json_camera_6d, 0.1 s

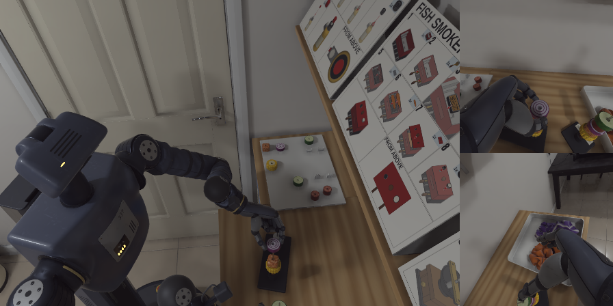R 77 382 726, 74 17 65, 21 86 -46, 96, tips 15 -12 123, 21 106 124, 4 106 125, -13 107 122, -28 104 102. L 121 253 995, 29 95 11, -93 30 -18, 20, tips 16 -22 124, 15 -71 126, 7 -45 64, -10 -43 56, -22 -42 52. Base. Camera 1967, -8 -69 -72
{"right": {"position": [0.077, 0.382, 0.726], "rotation": [0.637, -0.478, -0.605, 0.207, 0.862, -0.463], "gripper": 0.096, "thumb": [0.015, -0.012, 0.123], "index": [0.021, 0.106, 0.124], "middle": [0.004, 0.106, 0.125], "ring": [-0.013, 0.107, 0.122], "little": [-0.028, 0.104, 0.102]}, "left": {"position": [0.121, 0.253, 0.995], "rotation": [0.210, 0.053, -0.976, -0.935, 0.304, -0.184], "gripper": 0.020, "thumb": [0.016, -0.022, 0.124], "index": [0.015, -0.071, 0.126], "middle": [0.007, -0.045, 0.064], "ring": [-0.010, -0.043, 0.056], "little": [-0.022, -0.042, 0.052]}, "base": [0.000, 0.000, 0.000]}

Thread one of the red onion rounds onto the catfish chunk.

{"right": {"position": [0.077, 0.382, 0.726], "rotation": [0.636, -0.478, -0.605, 0.207, 0.862, -0.464], "gripper": 0.096, "thumb": [0.015, -0.012, 0.123], "index": [0.021, 0.106, 0.124], "middle": [0.004, 0.106, 0.125], "ring": [-0.013, 0.107, 0.122], "little": [-0.028, 0.104, 0.102]}, "left": {"position": [0.125, 0.279, 1.022], "rotation": [0.210, 0.052, -0.976, -0.934, 0.306, -0.185], "gripper": 0.005, "thumb": [0.017, -0.030, 0.123], "index": [0.016, -0.063, 0.124], "middle": [0.007, -0.045, 0.063], "ring": [-0.011, -0.043, 0.056], "little": [-0.022, -0.041, 0.051]}, "base": [0.000, 0.000, 0.000]}
